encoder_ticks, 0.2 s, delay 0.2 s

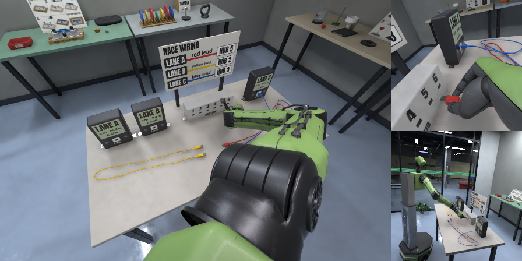R joints -31 64 83 -55 170, 328 -694 75, 63 -33 -70, -48 -88 -2, 3, tips 16 33 124, 16 58 125, 7 45 62, -10 43 56. Torso joints 767. Base. Head -54 52. Camera 94 -62 715, 36 -50 -78, -81 -58 0
1699,2781,2997,1423,3979,3,16,33,124,16,58,125,7,45,62,-10,43,56,767,0,0,2048,1430,2635

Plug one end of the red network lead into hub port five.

1698,2780,2997,1423,3979,0,17,45,121,18,47,121,6,45,63,-10,42,56,749,0,0,2048,1430,2635
